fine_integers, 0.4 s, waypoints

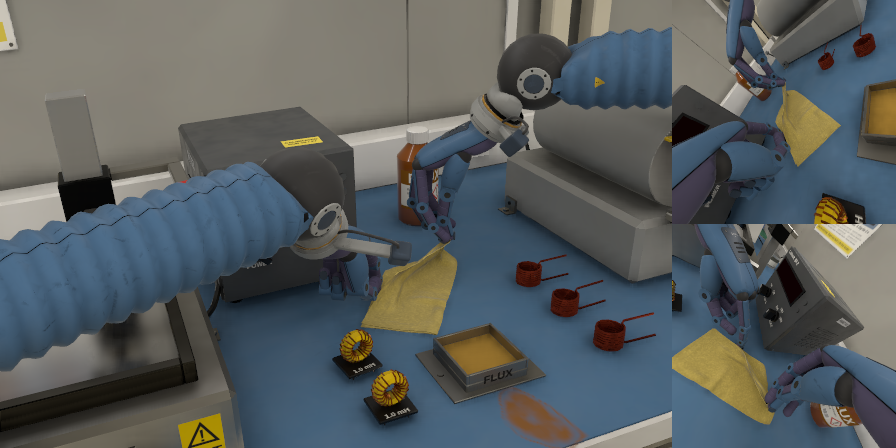R 857 -106 65, 0 0 -100, 70 71 0, 0, tips 12 38 143, 23 41 142, 6 49 144, -11 42 138. L 778 63 14, 3 -1 -100, -81 59 -3, 0, tips 35 -90 107, 29 -118 142, 6 -31 68, -9 -29 62. Camera 144 291 463, 86 -29 -43, -35 -94 -5
85668,-10614,6450,-11860,-29075,25,0,1225,3829,14350,2275,4089,14233,553,4896,14365,-1055,4176,13761,77800,6310,1389,-14143,27853,-348,0,3489,-8986,10681,2947,-11824,14166,565,-3091,6762,-876,-2885,6155

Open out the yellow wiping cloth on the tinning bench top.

85524,-10590,6449,-11724,-29121,13,0,1628,5790,14058,1934,3082,13700,527,3913,13948,-1055,4200,13760,77817,6291,561,-14129,27835,-381,0,3491,-8980,10677,2955,-11830,14162,567,-3005,6774,-869,-2898,6182
